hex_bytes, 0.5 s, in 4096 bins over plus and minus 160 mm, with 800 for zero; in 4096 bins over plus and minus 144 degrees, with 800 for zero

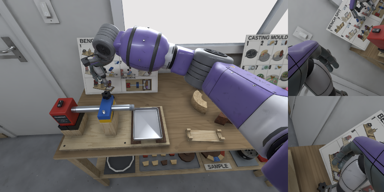R -190 332 421, 1 100 -1, -72 1 70, 45, tips 15 17 125, 23 77 126, 6 77 125, -10 40 66. L -464 239 197, -23 91 35, -35 26 -90, 53, tips 15 -13 124, 21 -81 126, 4 -81 125, -12 -81 122. Base. Head -22 45. Camera 492, 0 71 70, 100 0 0

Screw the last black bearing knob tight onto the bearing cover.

6CD8B8C057FC7FE66887A800800800800800800800800800800800800800800800800800800719800800800800800800800800800800800800800800800800800
